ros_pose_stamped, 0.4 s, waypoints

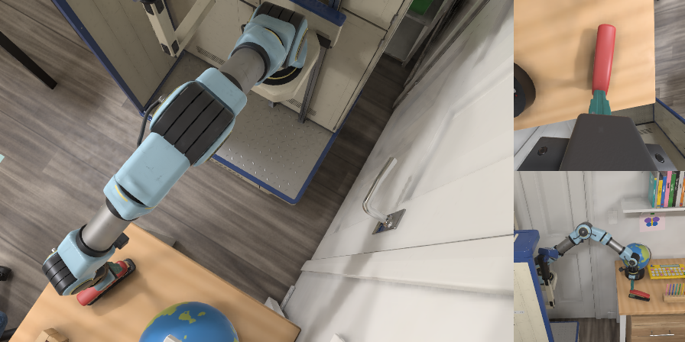R 99 -752 819, 0 0 -100, -95 32 0, 0. Camera 382 -576 1818, -12 19 -97, 86 51 0
pose: {position: {x: 0.0988, y: -0.7517, z: 0.8187}, orientation: {x: -0.582, y: 0.813, z: 0.002, w: 0.001}}
gripper: {position: 0.0000}

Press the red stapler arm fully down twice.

pose: {position: {x: 0.1004, y: -0.7512, z: 0.8134}, orientation: {x: -0.582, y: 0.813, z: 0.002, w: 0.001}}
